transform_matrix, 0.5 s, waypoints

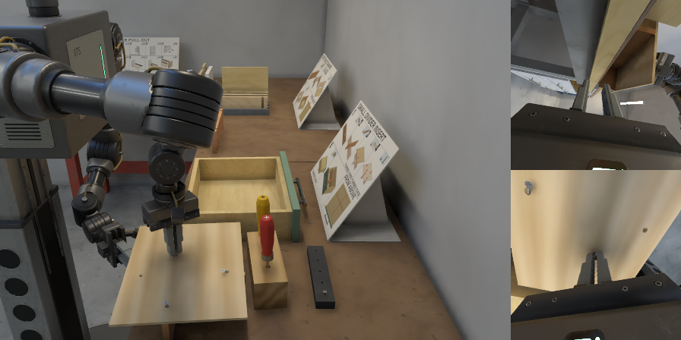R 338 -210 911, 0 0 -100, -82 -57 0, 7. L 198 -97 789, 67 -74 0, 0 -1 100, 24. Base. Camera 530 -995 1469, -1 91 -42, 100 2 0
right matrix: 0.571 -0.821 -0.004 0.338 -0.821 -0.571 0.002 -0.210 -0.004 0.002 -1.000 0.911; gripper: 0.007
left matrix: 0.740 0.002 0.673 0.198 0.673 -0.005 -0.740 -0.097 0.002 1.000 -0.005 0.789; gripper: 0.024
base: 0.000 0.000 0.000

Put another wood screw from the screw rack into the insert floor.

right matrix: 0.571 -0.821 -0.004 0.337 -0.821 -0.571 0.005 -0.212 -0.006 0.001 -1.000 0.908; gripper: 0.000
left matrix: 0.740 0.001 0.673 0.198 0.673 -0.005 -0.740 -0.097 0.002 1.000 -0.005 0.789
